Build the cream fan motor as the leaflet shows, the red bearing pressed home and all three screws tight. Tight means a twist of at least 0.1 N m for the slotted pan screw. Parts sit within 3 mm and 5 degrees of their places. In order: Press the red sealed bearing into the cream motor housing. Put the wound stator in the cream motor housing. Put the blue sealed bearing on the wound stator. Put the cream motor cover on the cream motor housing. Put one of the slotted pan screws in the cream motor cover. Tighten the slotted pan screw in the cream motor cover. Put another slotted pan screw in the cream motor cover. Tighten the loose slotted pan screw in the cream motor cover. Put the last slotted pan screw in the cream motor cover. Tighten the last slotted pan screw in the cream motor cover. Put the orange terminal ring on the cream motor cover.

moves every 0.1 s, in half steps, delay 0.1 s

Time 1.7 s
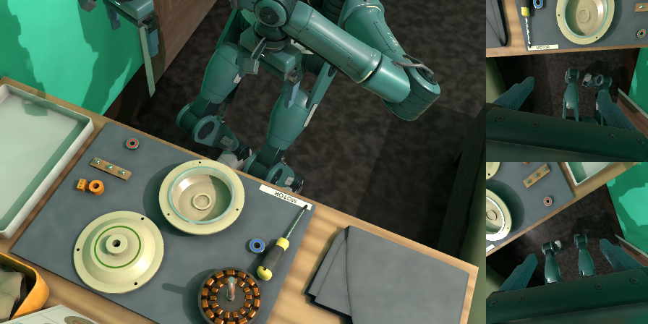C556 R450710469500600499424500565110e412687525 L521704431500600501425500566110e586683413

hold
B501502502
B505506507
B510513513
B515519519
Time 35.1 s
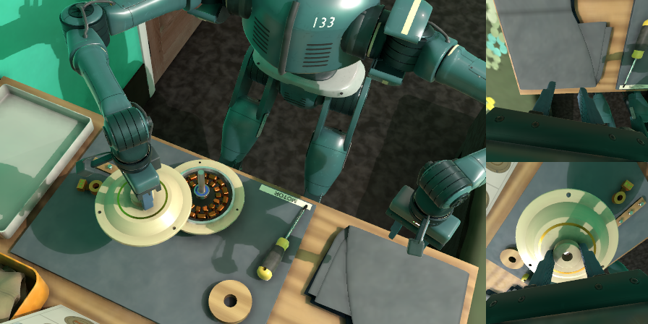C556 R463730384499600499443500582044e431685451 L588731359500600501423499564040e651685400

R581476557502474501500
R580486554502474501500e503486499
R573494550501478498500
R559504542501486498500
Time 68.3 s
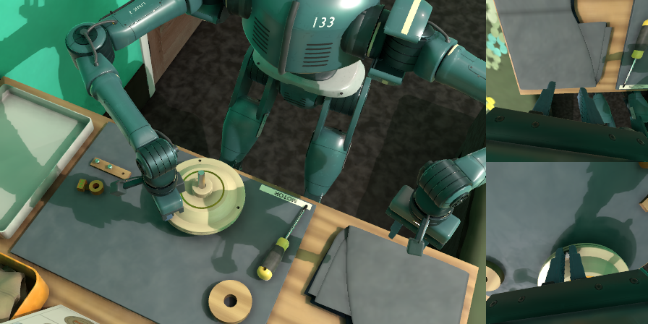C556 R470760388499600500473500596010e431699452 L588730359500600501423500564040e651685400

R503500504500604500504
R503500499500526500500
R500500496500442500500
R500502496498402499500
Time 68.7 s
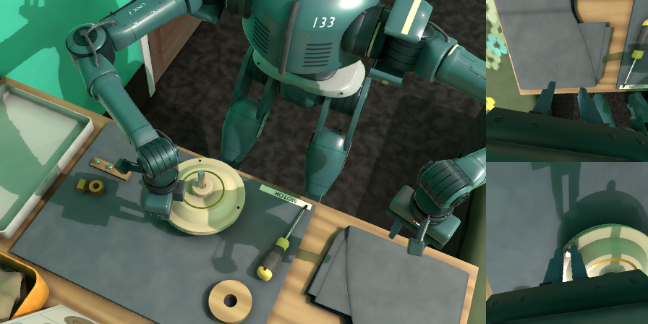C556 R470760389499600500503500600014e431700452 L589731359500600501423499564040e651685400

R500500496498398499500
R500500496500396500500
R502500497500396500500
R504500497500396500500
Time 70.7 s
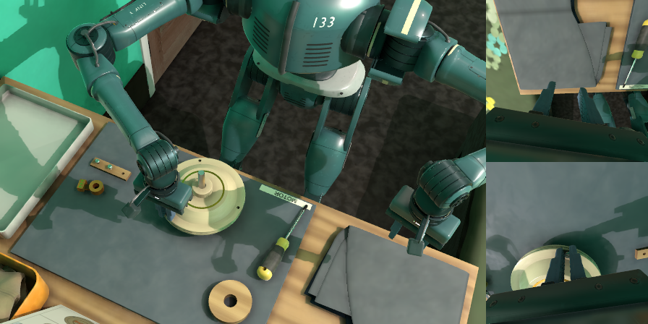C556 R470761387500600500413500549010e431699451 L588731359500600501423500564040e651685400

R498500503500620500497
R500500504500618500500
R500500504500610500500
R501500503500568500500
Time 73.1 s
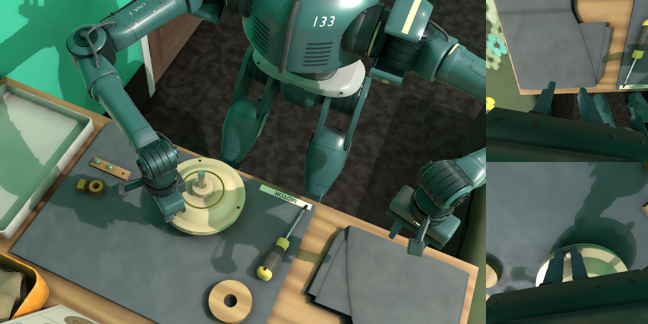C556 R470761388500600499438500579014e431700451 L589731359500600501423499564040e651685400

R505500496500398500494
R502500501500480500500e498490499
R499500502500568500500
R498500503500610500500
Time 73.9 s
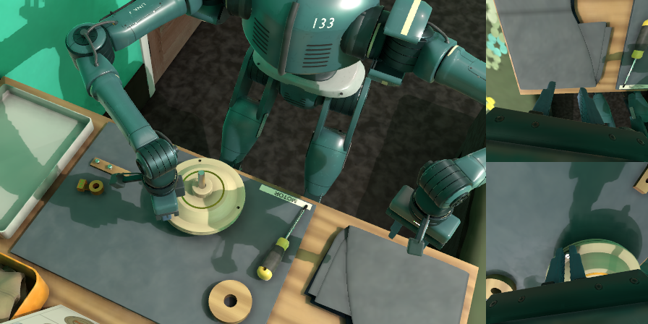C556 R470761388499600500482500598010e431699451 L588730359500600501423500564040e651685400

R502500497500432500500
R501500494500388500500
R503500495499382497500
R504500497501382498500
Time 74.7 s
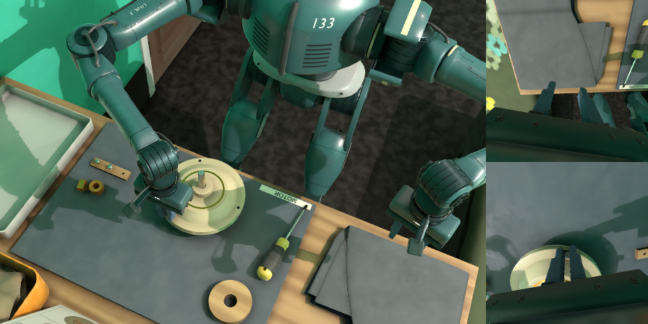C556 R470761387500600500413500549010e432699451 L588731360500600501423500564040e651686400

R498500503499618502497
R498500503500620500500
R500500504500604500504
R500500500500522500500
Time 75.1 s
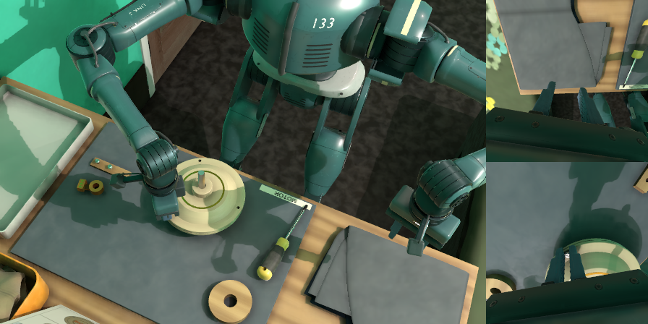C556 R470761388499600500481500598011e431700451 L588731359500600501423500564040e651686400

R500500496500432500500
R501500494498388499500
R503500495498382499500e502490497
R504500497500380500500
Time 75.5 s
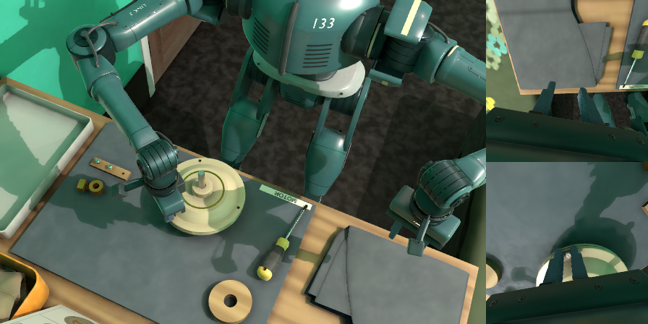C556 R470761388500600499439500579014e431700451 L589731359500600501423499564040e651686400

R505500498500396500494
R502502501500480500500
R497500501500570500500
R498500503500612500500
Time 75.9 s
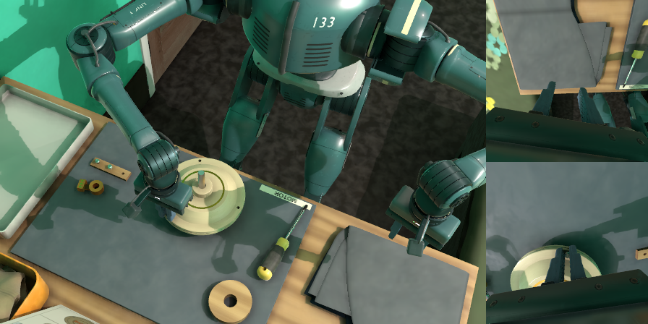C556 R470761387499600499413500549010e431699451 L588731359500600501423499564040e651685400

R498500503500620500500
R500500504500620500497
R501500503500602500504
R503500499501520498500
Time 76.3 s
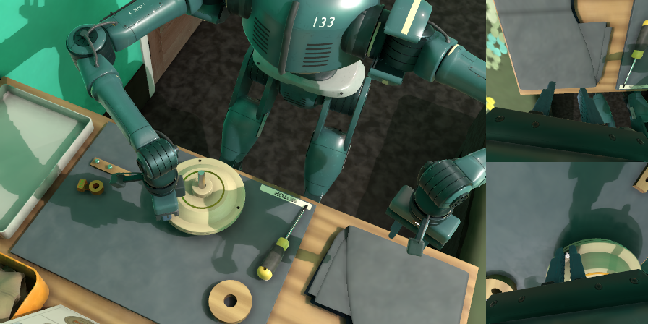C556 R470761388499600500482500598010e431700452 L588731360500600501423500564040e651685400

R502502497500432500500
R502502497498390499500
R504500497500382500500
R504500497500382500500
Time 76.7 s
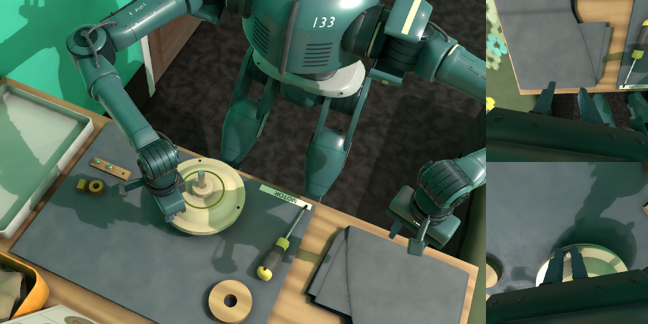C556 R471761388500600499438500579014e431700451 L589731359500600501423500564040e651685400

R502500497500396500494
R500502500500478500500e502494497
R497500501500568500500
R496502503500612500500
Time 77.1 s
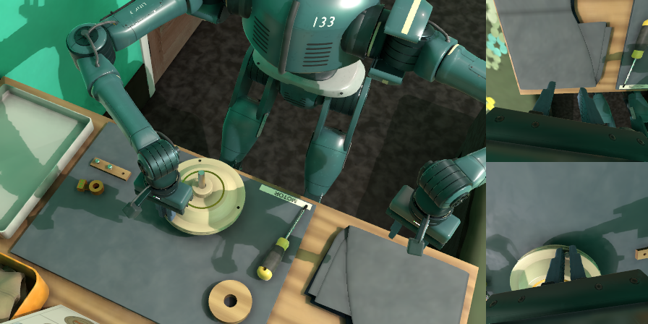C556 R471761388499600499413500549010e431699451 L588730359500600501423500564040e651685400

R498502503500620500497
R498502503500618500500
R501502503500602500504
R500502500500520500500
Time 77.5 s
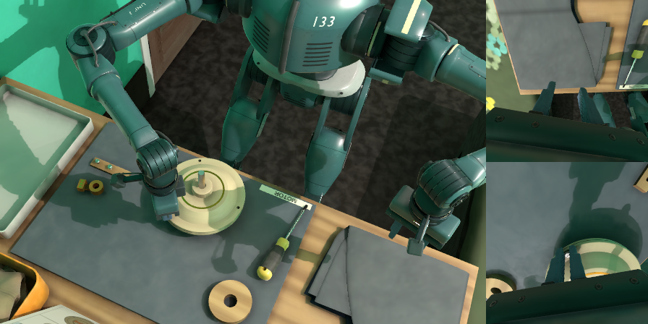C556 R470761388499600500482500598010e431700452 L589731360500600501423500564040e651685400

R500502496500432500500
R502502497500390500500
R505502496500380500500
R504502497500380500500
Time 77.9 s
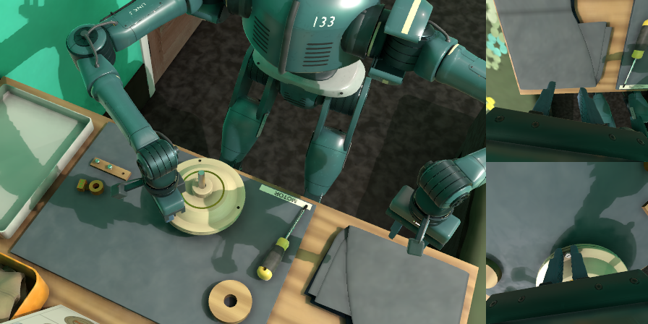C556 R470761388499600499439500579014e431700451 L589731359500600501423500564040e651685400

R504502497500396500494
R500502500500480500500
R497502501500570500500
R496502503500612500500
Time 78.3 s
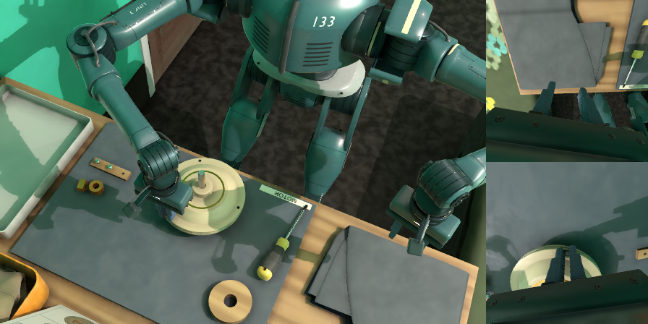C556 R471761387500600499413500549010e432699451 L589731360500600501423500564040e651685400

R498502503500620500497e499502502
R498502503500622500500
R500502504500614500500
R501502503500574500500
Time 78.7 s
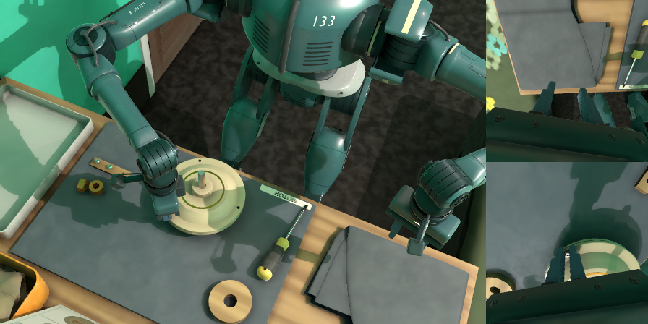C556 R470761388499600500481500598010e431700452 L588730360500600501423500564040e651684400

R500502500500528500500
hold
R501502498
R501502498500494500504
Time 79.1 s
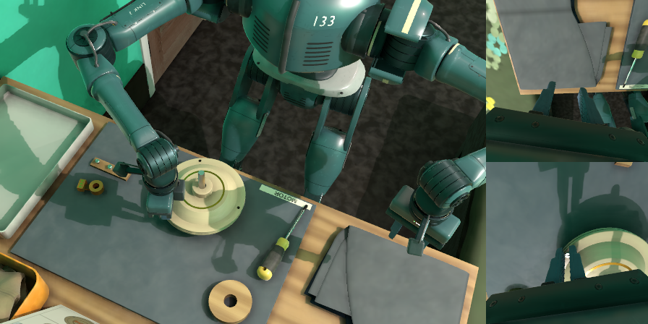C556 R470761389499600500503500600010e431700452 L589731360500600501423500564040e651685400

R502502497500452500500
R502502497500406500500
R500502496498386499500
R502502497501380498500
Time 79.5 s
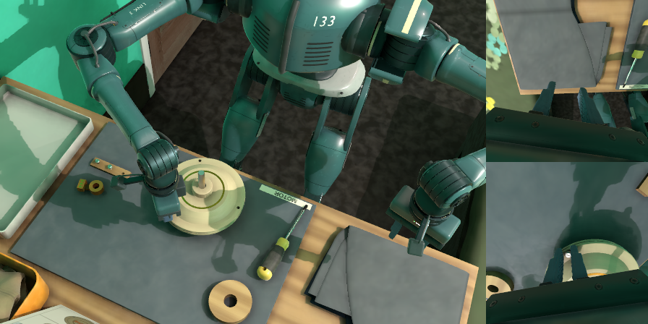C556 R470761388499600499458500591014e431700451 L589731359500600501423500564040e651685400

R504502497500380500500
R502502497500398500494
R501502498500480500500
R497504501500570500500
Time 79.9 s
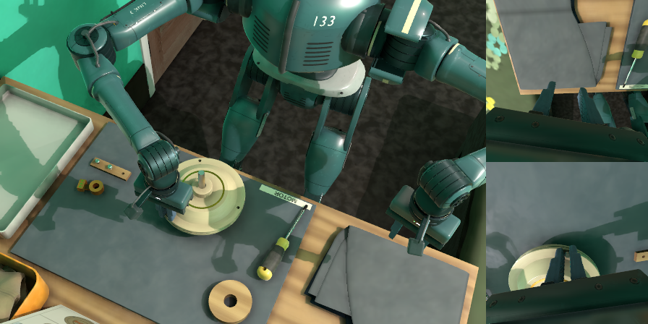C556 R471761387500600500407500536010e432699451 L589731360500600501423500564040e651685400

R496504503500612500500
R498504503500622500497
R498504503500624500500
R501504503500606500504e497498501
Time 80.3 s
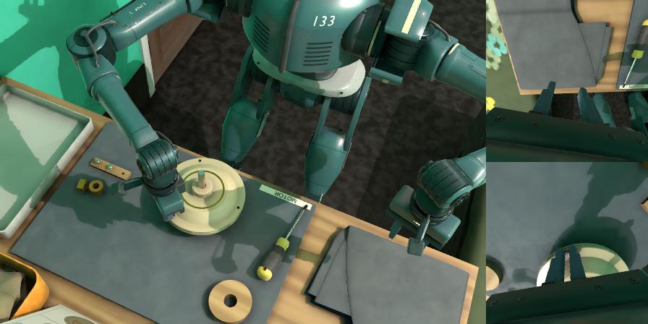C556 R470761388499600500472500596010e431701452 L589731360500600501423500564040e651685400

R501504498500522500500
R500504496500434500500
R502504497500390500500
R505504498500380500500
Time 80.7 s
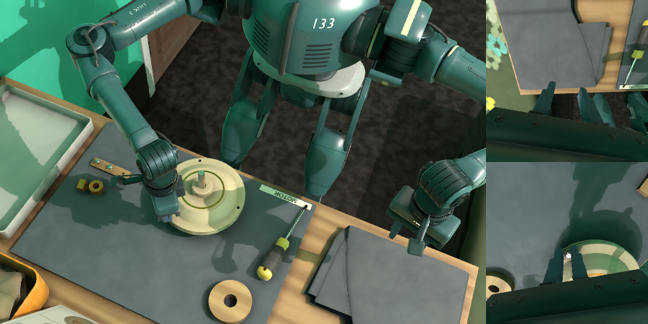C556 R470761388499600499457500591014e431699451 L589730359500600501423500564040e651686400

R506504497500380500500
R504504497500396500486
R500504500500480500500
R496504503500570500500
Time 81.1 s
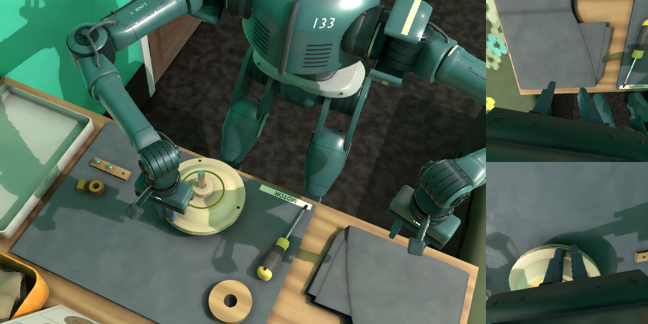C556 R471761387499600499407500536012e432699451 L589731359500600501423499564040e651685400

R498504503501612498500
R498504503501620498500
R500504504500622500500
R501504503500606500514
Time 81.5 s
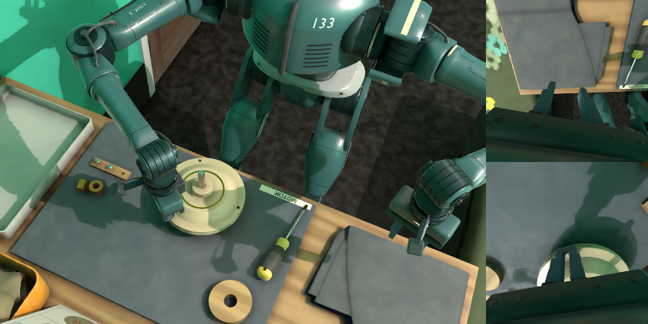C556 R470761388499600500461500592010e431700451 L588731360500600501423500564040e651686400

R503504499500522500504
R502504497500434500500
R502504497500392500500
R504504497501382498500
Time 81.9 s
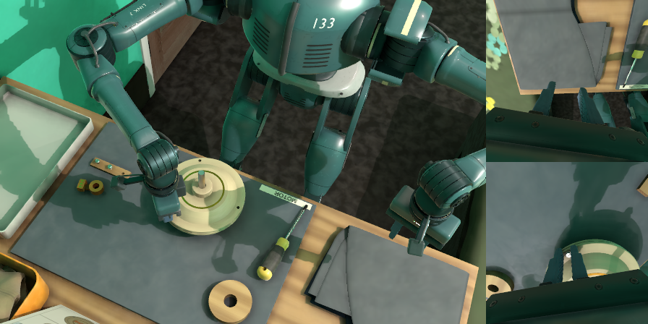C556 R470761388499600499448500586014e431700451 L589731360500600501423500564040e651686400

R502504497500380500500e502490497
R500504496500398500486
R501504498500478500500
R499504502500568500500
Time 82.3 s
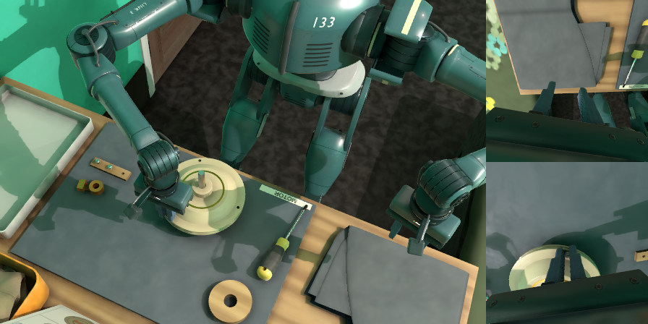C556 R471761387500600500407500537010e432698451 L589731360500600501423500564040e651685400

R496504503500612500500
R498504503500620500500
R500504504500622500500
R500504504500608500514
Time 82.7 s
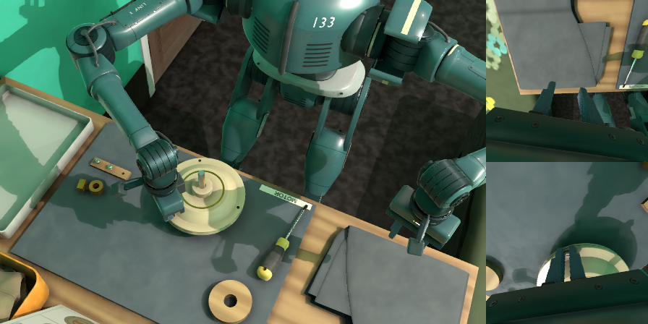C556 R470761388499600500461500592010e431699451 L589731360500600501423500564040e651685400

R500504500500532500506
R500504496500450500500
R502504501502412501500
R503504499500402500500
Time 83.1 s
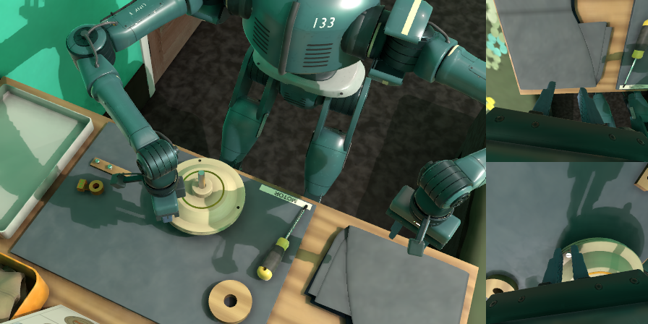C556 R470761388499600499465500594016e431700451 L589731359500600501423499564040e651685400

R504504497500400500500
R504504497500408500500
R499504497500444500500
R497504498500480500500
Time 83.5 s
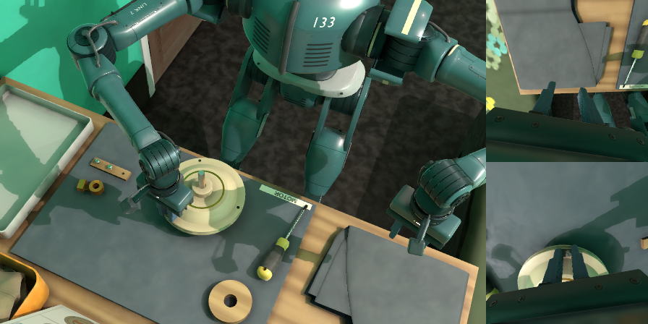C556 R471761388500600499414500551016e432699451 L589731360500600501423499564040e651685400

hold
hold
R498502499
R498500499500500500484
R498498499
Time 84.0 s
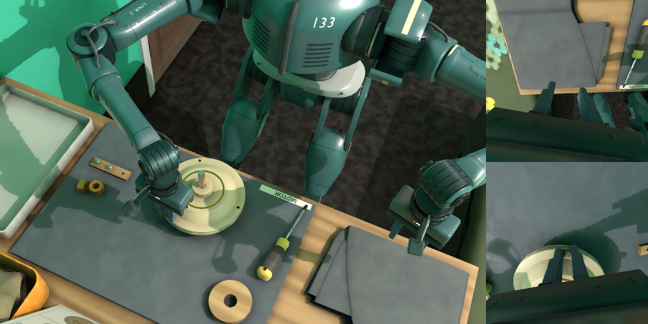C556 R471761387500600500412500547015e432699451 L589731360500600501423499564040e651685400

hold
hold
R501498498500510500500
R500498500500550500500
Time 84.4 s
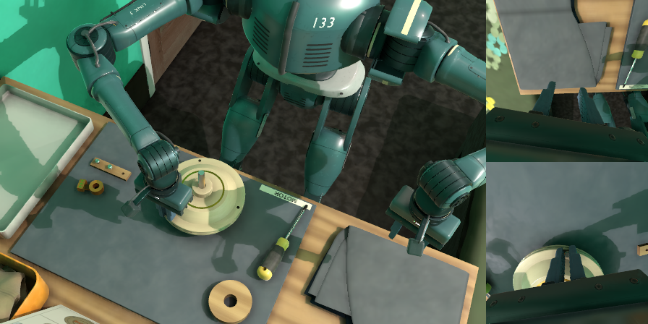C556 R471761388500600500412500547010e432699451 L589731359500600501423500564040e651685400

R499498502500592500500
R498498503500614500500
R501500503499610502500
R500500500499568502500
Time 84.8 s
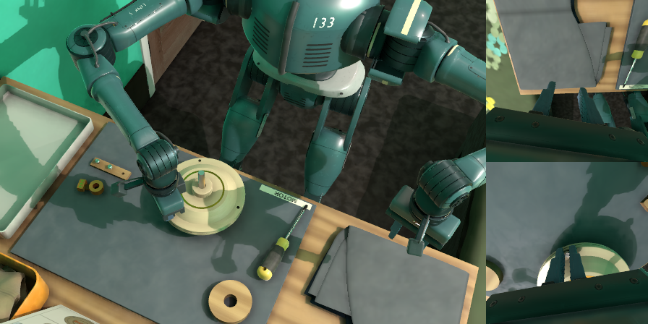C556 R470761388499600500461500592010e431700451 L588731359500600501423500564040e651685400

R500500500498524499500
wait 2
R501500498500500500500
hold
R501500498500500500514
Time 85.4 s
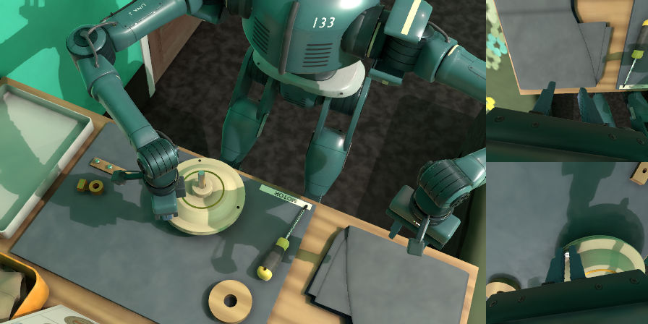C556 R470761388499600500480500598010e431701452 L589731360500600501423500564040e651685400

R501500498500500500504
hold
hold
R500500500500474500500
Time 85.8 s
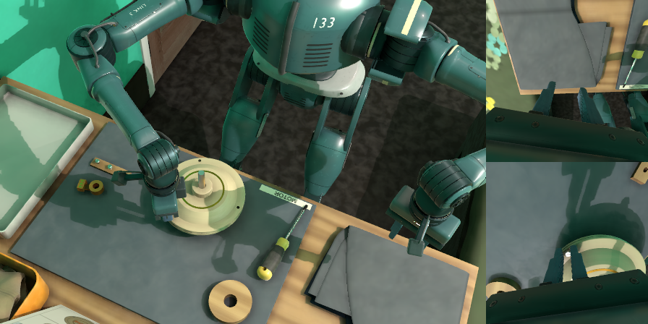C556 R470761388499600500480500598014e431701451 L589731359500600501423499564040e651685400

R499502497500428500500
R502506497500394500500e502490497
R503506495500386500500
R504508497500408500486
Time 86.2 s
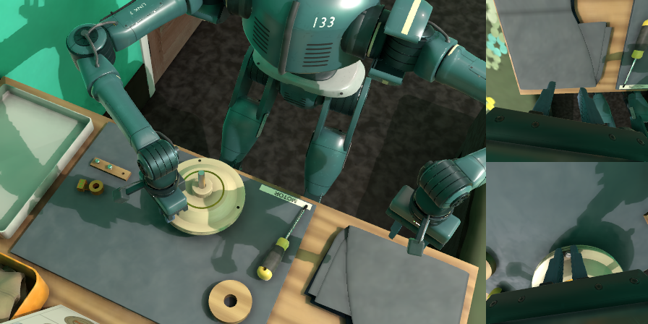C556 R471761387499600499430500572014e431699451 L588730359500600501423499564040e651685400

R503508499500454500500
R500508500
hold
hold
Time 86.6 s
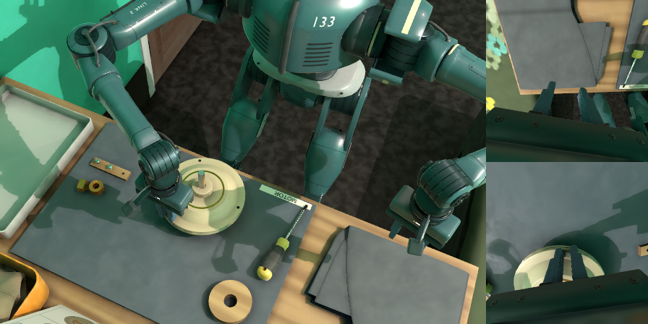C556 R471761387499600499412500547014e432699451 L589731360500600501423499564040e651685400

hold
hold
hold
R502508501500528500500
R499508502500574500500
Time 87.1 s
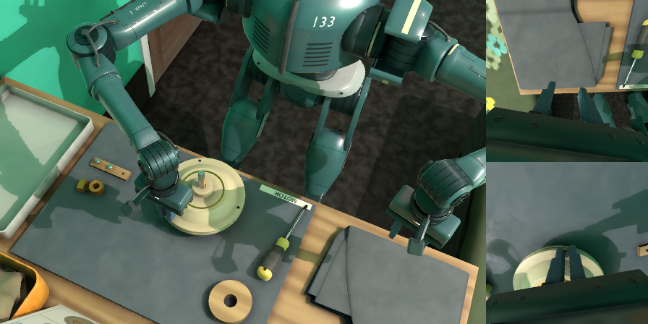C556 R471761387499600499413500549010e432699451 L589731360500600501423500564040e651685400

R499508502500608500500
R499508502500620500500
R499508502500596500500
R500508500500548500500
